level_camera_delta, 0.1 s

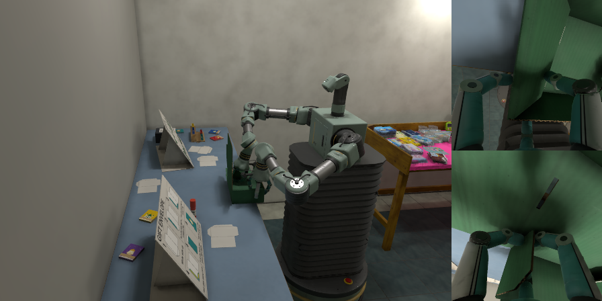R 57 893 1636, -30 95 -2, 1 -2 -100, 0, tips 0 -13 130, 3 3 131, -7 2 131. L 159 853 1446, -10 99 9, -73 -13 67, 61, tips 0 41 146, 29 -17 141, -35 -20 146. Base. Camera 896, 0 40 92, 100 0 0

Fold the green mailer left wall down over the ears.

R501520503502500500501t500513493i485491486m518491485 L498501499500500500482t500494499i496503498m509505497 B500500500
